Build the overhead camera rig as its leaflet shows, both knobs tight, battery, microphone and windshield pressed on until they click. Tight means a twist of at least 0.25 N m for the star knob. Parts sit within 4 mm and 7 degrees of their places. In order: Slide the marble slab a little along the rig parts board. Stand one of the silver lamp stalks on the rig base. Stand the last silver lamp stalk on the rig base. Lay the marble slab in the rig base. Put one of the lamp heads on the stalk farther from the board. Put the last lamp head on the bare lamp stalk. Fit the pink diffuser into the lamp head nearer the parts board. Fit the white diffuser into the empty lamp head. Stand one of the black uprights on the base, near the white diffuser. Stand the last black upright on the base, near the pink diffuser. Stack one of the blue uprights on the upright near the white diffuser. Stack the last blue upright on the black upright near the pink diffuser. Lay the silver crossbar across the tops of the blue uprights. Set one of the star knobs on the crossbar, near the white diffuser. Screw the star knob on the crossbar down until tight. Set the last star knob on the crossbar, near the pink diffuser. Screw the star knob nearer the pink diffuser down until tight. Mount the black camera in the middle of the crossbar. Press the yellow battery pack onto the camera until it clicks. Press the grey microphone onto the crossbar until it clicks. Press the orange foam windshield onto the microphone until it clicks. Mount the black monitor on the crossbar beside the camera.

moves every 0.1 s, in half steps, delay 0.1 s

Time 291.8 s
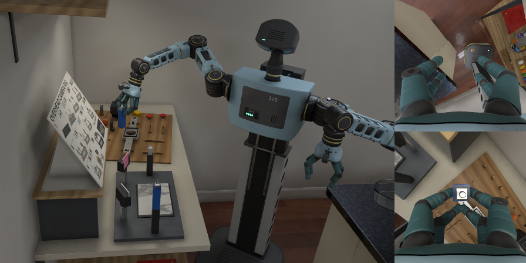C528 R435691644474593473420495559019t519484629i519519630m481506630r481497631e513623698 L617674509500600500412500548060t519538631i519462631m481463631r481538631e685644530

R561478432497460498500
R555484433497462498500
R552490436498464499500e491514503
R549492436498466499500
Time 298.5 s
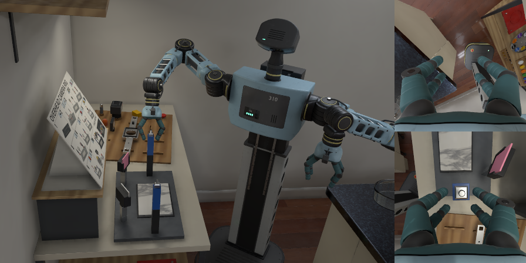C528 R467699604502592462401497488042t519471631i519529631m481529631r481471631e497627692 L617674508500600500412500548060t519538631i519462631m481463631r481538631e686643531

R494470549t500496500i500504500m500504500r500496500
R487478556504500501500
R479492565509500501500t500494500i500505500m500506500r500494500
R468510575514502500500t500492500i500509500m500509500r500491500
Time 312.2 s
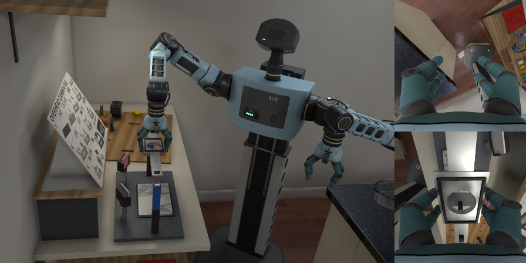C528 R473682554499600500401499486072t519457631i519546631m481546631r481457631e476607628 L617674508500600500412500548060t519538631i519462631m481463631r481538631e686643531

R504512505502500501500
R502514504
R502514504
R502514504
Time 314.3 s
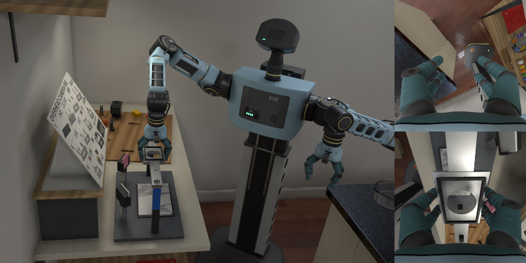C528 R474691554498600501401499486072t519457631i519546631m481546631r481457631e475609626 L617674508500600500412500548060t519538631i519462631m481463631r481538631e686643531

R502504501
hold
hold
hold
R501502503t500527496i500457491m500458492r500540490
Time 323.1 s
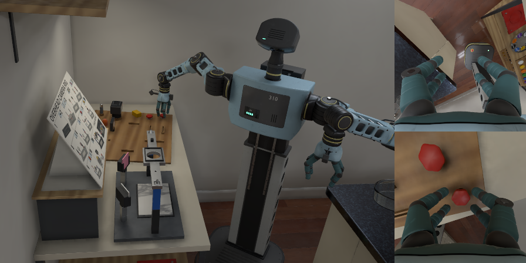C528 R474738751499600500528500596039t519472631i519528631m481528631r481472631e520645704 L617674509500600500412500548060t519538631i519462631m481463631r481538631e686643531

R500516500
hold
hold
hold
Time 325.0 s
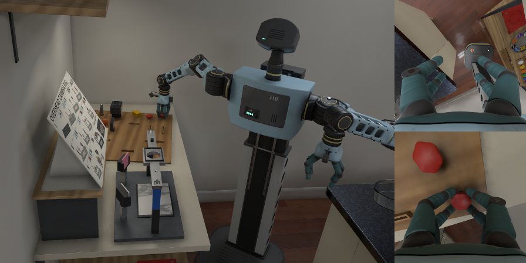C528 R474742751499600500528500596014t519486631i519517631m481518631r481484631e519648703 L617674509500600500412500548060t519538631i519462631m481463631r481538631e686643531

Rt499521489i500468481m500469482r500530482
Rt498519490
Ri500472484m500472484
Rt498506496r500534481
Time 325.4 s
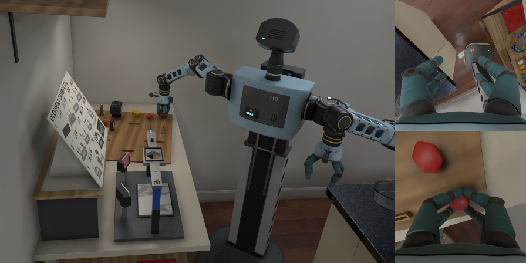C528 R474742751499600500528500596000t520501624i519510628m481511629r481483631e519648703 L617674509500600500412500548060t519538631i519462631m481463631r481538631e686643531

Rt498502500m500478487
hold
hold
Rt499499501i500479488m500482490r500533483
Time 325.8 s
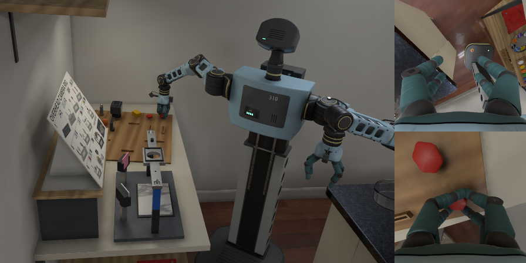C528 R474742751499600500528500596000t520505622i519509628m481508627r481481632e519648703 L617674509500600500412500548060t519538631i519462631m481463631r481538631e686643531

Rt499484506i500496497m500498498r500516493
Rt499469508i500517502m500518503r500494499
Rt499465509i500525503m500525504r500486500
Rt498464507i500524502m500526503r500486499
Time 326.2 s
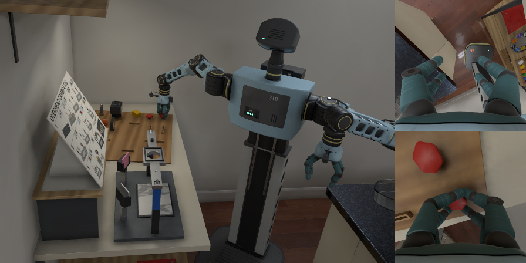C528 R474742751499600500528500596000t521499624i519511629m481511628r481477632e519648703 L617674509500600500412500548060t519538631i519462631m481463631r481538631e686643531

Rt497464503i500515501m500515501r500493498
Rt497468501r500501498
Rt496472500i500502500r500508499
Rt496478499r500515500
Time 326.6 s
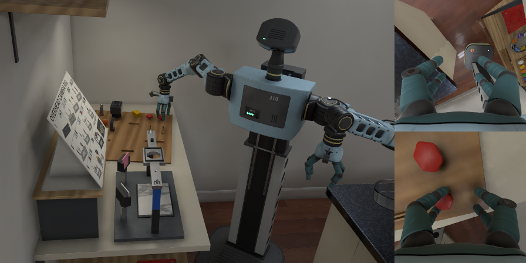C528 R474741751499600500528500596049t521469630i519533631m481534631r481451630e519648703 L617674509500600500412500548060t519538631i519462631m481463631r481538631e686643531

Rt497501501i500492499m500492499r500513502
Rt497519498i500478495m500478495r500528500
Rt499528498i500477495m500477495r500522499
Rt500522497i500481495m500481495r500519498
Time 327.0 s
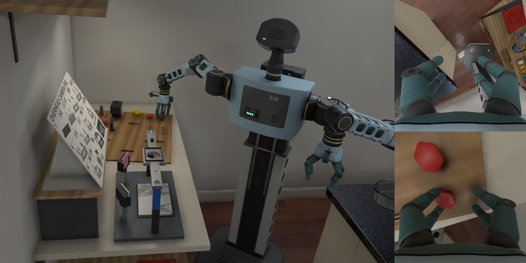C528 R474741751499600499528501596049t519462631i519527630m481528630r481462631e519648703 L617674509500600500412500548060t519538631i519462631m481463631r481538631e686643531

Ri500491497r500519496
Rt500486502i500521504m500521504r500490501
Rt500481503i500525505m500526505r500486502
Rt500481503i500527505m500528504r500483502
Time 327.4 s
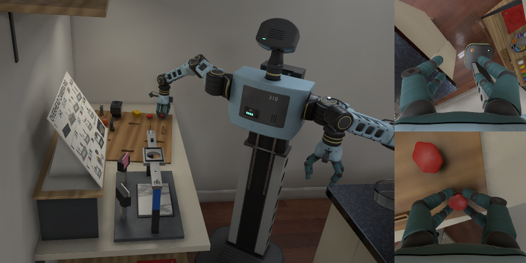C528 R474742751499600500528500596017t519480629i519513627m481516627r481478629e519648703 L617674509500600500412500548060t519538631i519462631m481463631r481538631e686643531

Rt500494501i500512501m500511501r500493501
Rt500501500i500503500m500501500r500499500
R504500498500504500500i500498500m500495500r500502500
R508500495500508500500t500503500r500503500
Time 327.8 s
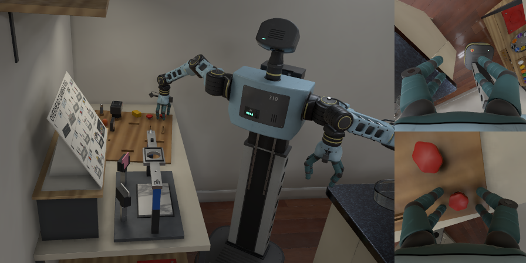C528 R474742751499600500528500596056t519464631i519536631m481538631r481464631e519648703 L617674509500600500412500548060t519538631i519462631m481463631r481538631e686643531

R513498492500514500500t500505499i500491499m500492499r500509499
R515498488500518500500t500501500i500499500m500499500r500501500
R516498487500520500500m500499500
R515500488500522500500r500497500
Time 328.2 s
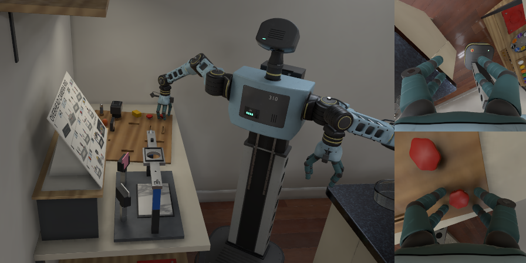C528 R475742750499600500534500594046t519468631i519531631m481532631r481469631e521646704 L617674509500600500412500548060t519538631i519462631m481463631r481538631e686643531

R514500490500518500500m500501500
R510500492500514500500
R506498494500508500500
hold
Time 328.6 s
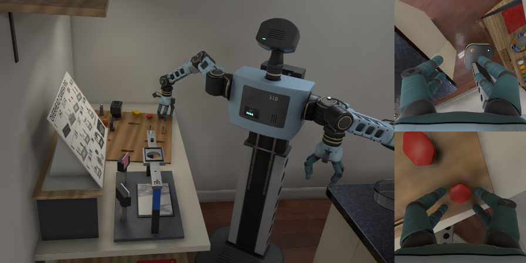C528 R477742749499600500544500590050t519467631i519533631m481533631r481467631e523643704 L617674509500600500412500548060t519538631i519462631m481463631r481538631e686643531

hold
R500500500
hold
hold
Rt500505500i500495500m500495500r500505500
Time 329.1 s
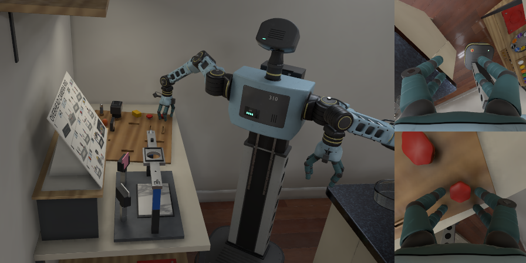C528 R478742748499600500546500589050t519467631i519533631m481533631r481466631e523643704 L617674509500600500412500548060t519538631i519462631m481463631r481538631e686643531

hold
Rt500505500i500495500m500495500r500505500
Rt500505500i500495500m500495500r500505500
Rt500505500i500495500m500495500r500505500
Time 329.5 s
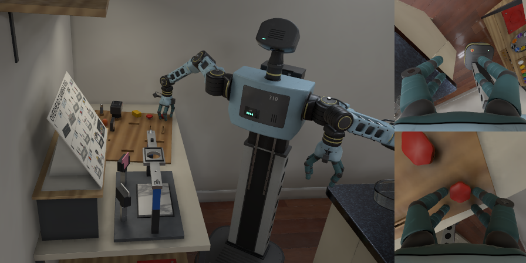C528 R478742748499600500546500589041t519472631i519529631m481529631r481471631e523643704 L617674509500600500412500548060t519538631i519462631m481463631r481538631e686643531

Rt500505500i500495500m500495500r500505500
Rt500503500i500495500m500495500r500505500
Rt500500499i500500499m500494500r500505500
Rm500495500r500505500
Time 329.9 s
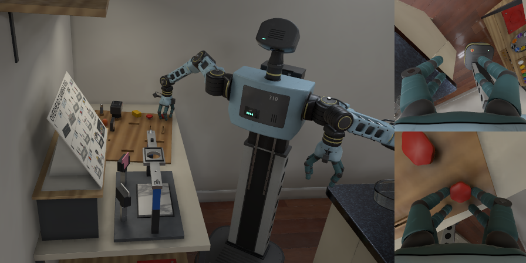C528 R478742748499600500546500589035t519475632i519526632m481523631r481476631e523643704 L617674509500600500412500548060t519538631i519462631m481463631r481538631e686643531

Rm500494500r500505500
Rm500495500r500505500
Rt500499500i500501500m500495500r500505500
Rm500495500r500505500
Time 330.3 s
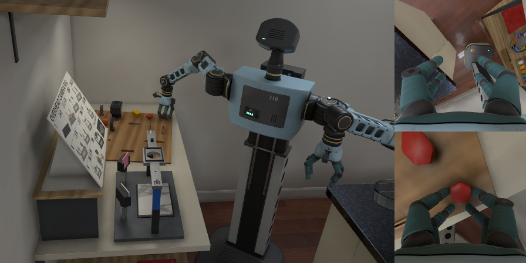C528 R478742748499600500546500589037t519474631i519527631m481517631r481482631e523643704 L617674509500600500412500548060t519538631i519462631m481463631r481538631e686643531

Rm500495500r500505500
Rm500495500r500505500
Rm500495500r500505500
Rm500495500r500505500
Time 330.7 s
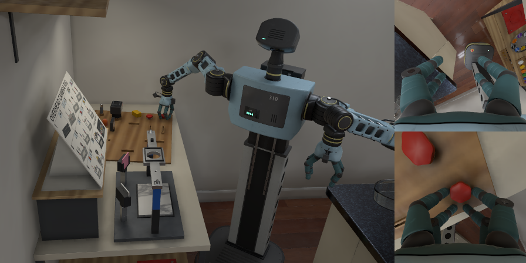C528 R478742748499600500546500589038t519474631i519528631m481512631r481487631e523643704 L617674509500600500412500548060t519538631i519462631m481463631r481538631e686643531

Rm500495500r500505500
Rm500494500r500505500
Rm500496500r500505500
Rt500503500i500494500m500495498r500505498
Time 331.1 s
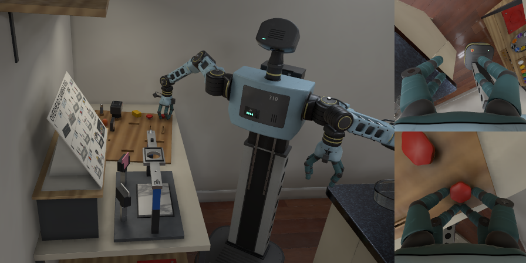C528 R478742748499600500546500589038t519474631i519528631m481507632r481492631e523643704 L617674509500600500412500548060t519538631i519462631m481463631r481538631e686643531

Rt500509498i500486497m500488493r500512494
Rt500504500i500496500m500498499r500503499
R501498498i500496499m500493497r500507497
R500492500t500507498i500488497m500486494r500513494
R498488499t500512496i500480494m500479489r500520489
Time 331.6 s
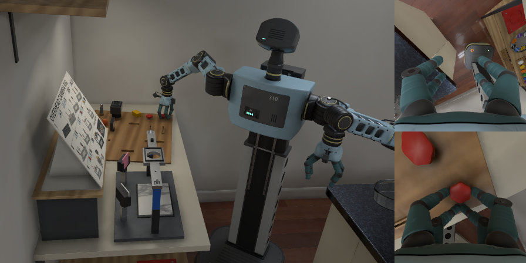C528 R478742748499600500546500589034t519475631i519526631m481506631r481493631e523643704 L617674509500600500412500548060t519538631i519462631m481463631r481538631e686643531

R498486499
R498484499t500512497m500479489r500521489
R498484499t500508498i500485495m500484492r500516492
R498484499t500504500i500492498m500490496r500510496
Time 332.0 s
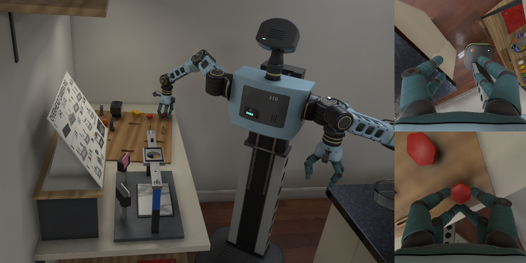C528 R478740748499600500546500589032t519477630i519525631m481505631r481494631e523641704 L617674509500600500412500548060t519538631i519462631m481463631r481538631e686643531

R499484497
R499486497
hold
R498496499
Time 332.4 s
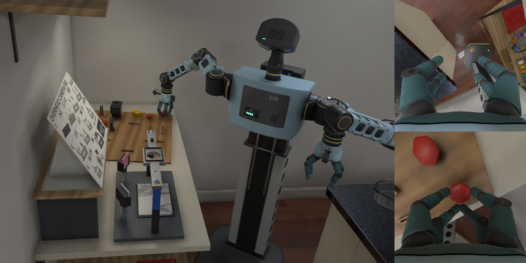C528 R477737748500600500546500589033t519475631i519525631m481505632r481494632e523639704 L617674509500600500412500548060t519538631i519462631m481463631r481538631e686643531

hold
hold
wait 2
R501492498 L501494498
R501480498e498478499 L501480498e498484499
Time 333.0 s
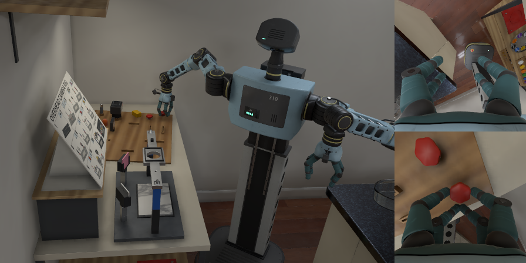C528 R477737748499600500546500589033t519475631i519525631m481505632r481494632e523639704 L617674509500600500412500548060t519538631i519462631m481463631r481538631e686643531

R501460498e498460499 L501462498e498466499
R502444501e500446500 L501446498e497456498
R502440501e503444499 L500442500e497450498
R502442501e502446501 L500444500e498450499
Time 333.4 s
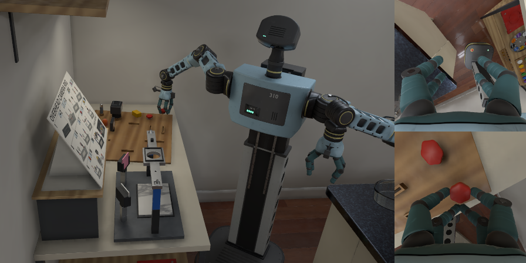C528 R477732748500600500546500589033t519475631i519525631m481505632r481494632e523634704 L617668509500600500412500548060t519538631i519462631m481463631r481538631e685639530

R501446498e500448500 L500446500e499444497
R501448498e499450502 L500450500e500448500
R500448500e500450500 L501450498e500448500
R500448500e500450500 L501450498e500450500
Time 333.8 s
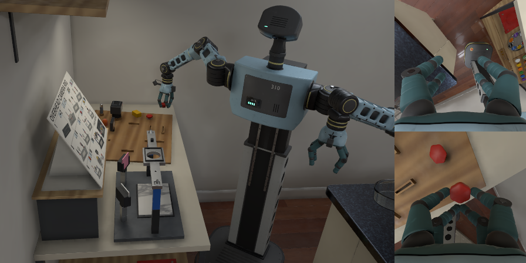C528 R477722748500600500546500589033t519475631i519525631m481505632r481494632e523625704 L617659509500600500412500548060t519538631i519462631m481463631r481538631e685630530

R500450500e498450499 L501452498e500450500
R501456498e497456501 L501458498e502454501
R501470498e497466501 L500470500e503460502
hold
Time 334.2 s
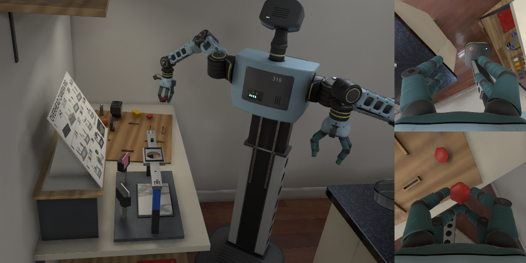C528 R477714748499600500546500589033t519475631i519525631m481505632r481494632e523616704 L617651509500600500412500548060t519538631i519462631m481463631r481538631e685622530

hold
hold
hold
hold
R492494490501496498500
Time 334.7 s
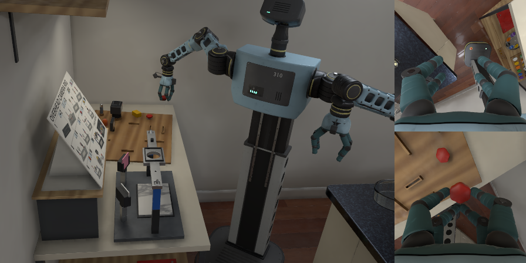C528 R477712748500600500546500589033t519475631i519525631m481505632r481494632e523614704 L617649509500600500412500548060t519538631i519462631m481463631r481538631e685619530

R484492480501492498500
R470486466500484500500 L501500498
R460482452500478500500
R448480437500470500500e469460489
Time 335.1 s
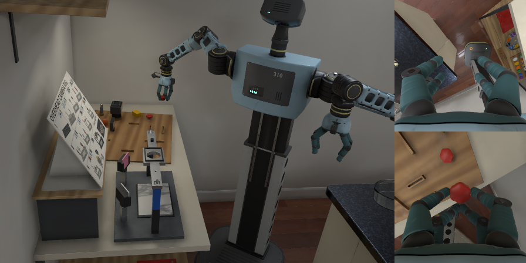C528 R475711745500600501542499591033t519475631i519525631m481505632r481494632e522612703 L617649509500600500412500548060t519538631i519462631m481463631r481538631e685619530

R438478426500466500500
R431476419500462500500
R428474417498460499500
R426472416498458499500t500506498i500491498m500488495r500512495
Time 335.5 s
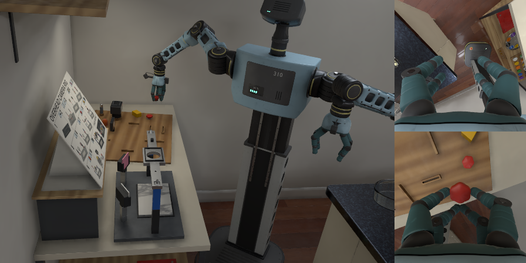C528 R465708734500600501525499597033t519475631i519525631m481505632r481494632e516606701 L617649509500600500412500548060t519538631i519462631m481463631r481538631e686618531

R427472414498458499500t500508497i500489497m500486493r500514493
R431472412499458502500t500506498i500491498m500488494r500512495
R436472408499458502500t500505499i500492498m500489495r500511495
R447470406499458502500t500506499i500490498m500488494r500513494
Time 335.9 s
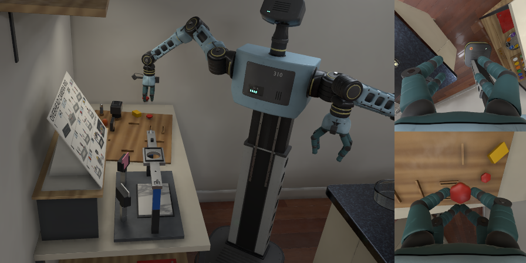C528 R453703719500600501500499600032t519476630i519525631m481505632r481494632e510601698 L616649509500600500412500548060t519538631i519462631m481463631r481538631e686618531

R456470399498456499500i500491498r500512495
R470468399498456499500t500507498i500489497m500487493r500514493
R481468397498456499500t500508498i500486496m500485492r500516492
R496470397499456502500t500510497i500484495m500483491r500518491
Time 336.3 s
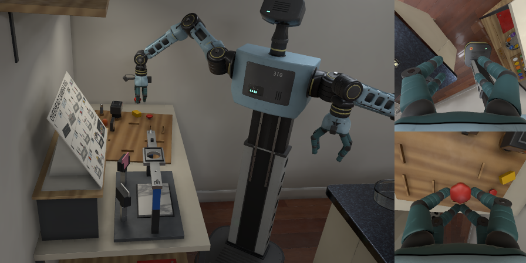C528 R445698702500600501475499597033t519476631i519525631m481505632r481494632e505597695 L616649509500600500412500548060t519538631i519462631m481463631r481538631e686618531

R504470395499456502500t500511497i500482495m500481490r500519490e505476492
R512468393498456499500t500512496i500481494m500480488r500521488
R515466393498456499500
R518466392498456499500
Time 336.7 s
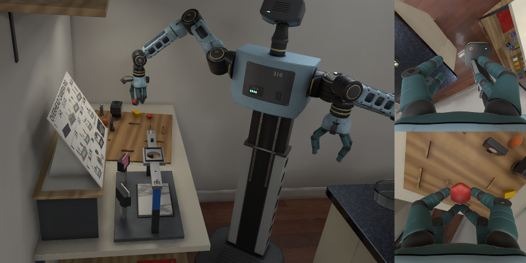C528 R444693685500600501451499587031t519477630i519524631m481505632r481494632e505592693 L616649509500600500412500548060t519538631i519462631m481463631r481538631e685618531

R519468391498456499500
R522468390498456499500e497492493
R522468390498454499500
R521466392498454499500e489508498
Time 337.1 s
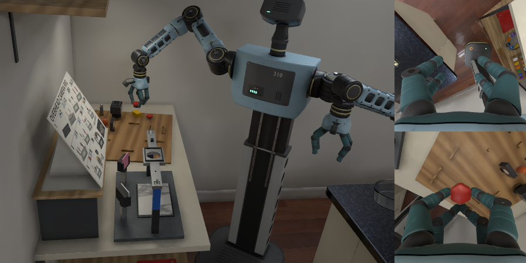C528 R448688666500600501430499571031t519477630i519524631m481504631r481494631e505589691 L616649508500600500412500548060t519538631i519462631m481463631r481538631e685618530

R518466392498456499500
R519468391498456499500
R519468391498456499500
R522470390498456499500
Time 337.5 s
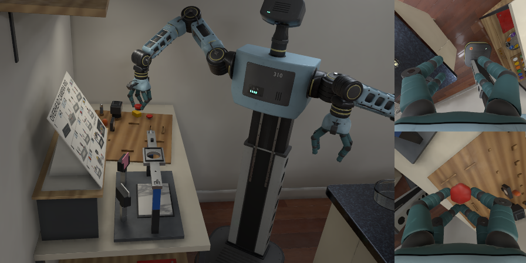C528 R451682647500600501414499550031t519477630i519524631m481504631r481494631e502589689 L617649508500600500412500548060t519538631i519462631m481463631r481538631e685619530

R522470390498456499500
R522474390498456499500
R522476390498456499500
R521482387497458501500
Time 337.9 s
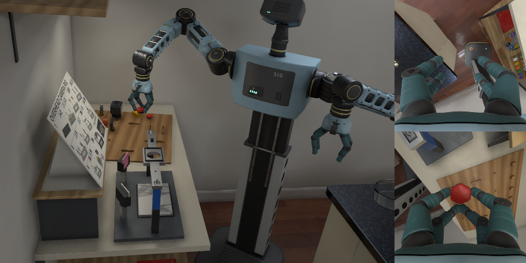C528 R455677628500600501403500526031t519477630i519524631m481504631r481494631e495592686 L616649508500600500412500548060t519538631i519462631m481463631r481538631e685619530

R520484384497460501500
R522488383498462499500
R522490383498462499500
R522496383498464499500
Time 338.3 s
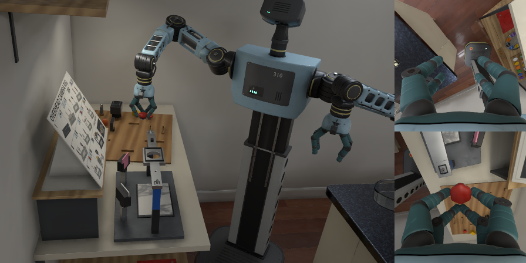C528 R458674609500600501400500502031t519477630i519524631m481504631r481494631e483600678 L616649508500600500412500548060t519538631i519462631m481463631r481538631e685619530

R522500383497464501500
R522500383497464501500
R523500381497464501500e453620388
R521498380497464501500
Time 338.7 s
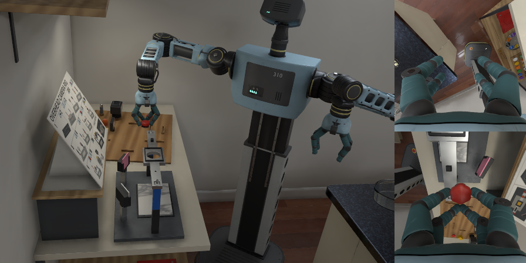C528 R462674589500600501402500481031t519477630i519524631m481504631r481494631e471618664 L616649508500600500412500548060t519538631i519462631m481463631r481538631e686619531

R523498381499464502500
R523498381499464502500
R524500382499464502500
R524500382499462502500e507526376
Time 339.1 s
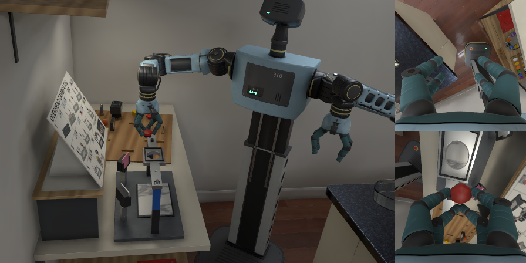C528 R465674568501600501408501461031t519477630i519524631m481504631r481494631e467634643 L616649508500600500412500548060t519538631i519462631m481463631r481538631e685619531

R523500384499462502500e510500382
R522500386497462501500
R520500384497464501500
R520500389497466501500
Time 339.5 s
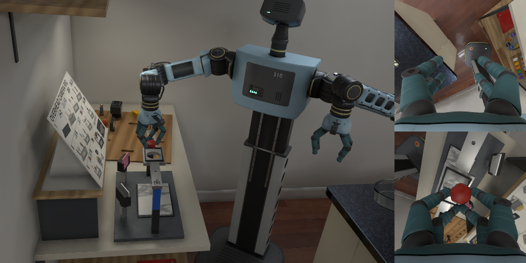C528 R470674548501600501419502441031t519478630i519524631m481504631r481494631e469637622 L617649508500600500412500548060t519538631i519462631m481463631r481538631e686618531

R518500395498466503500
R514502409498470503500
R511506424496474502500t500510497i500480493
R508510436497478501500
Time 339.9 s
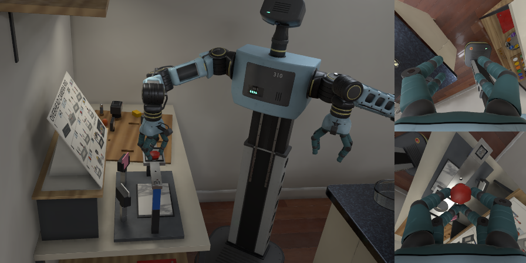C528 R473674530501600502432502427031t519478630i519524631m481504631r481494631e475635604 L617649508500600500412500548060t519538631i519462631m481463631r481538631e686618531

R506514444497478501500
R502518449497480501500
R501520451496480502500
R500518457496482502500
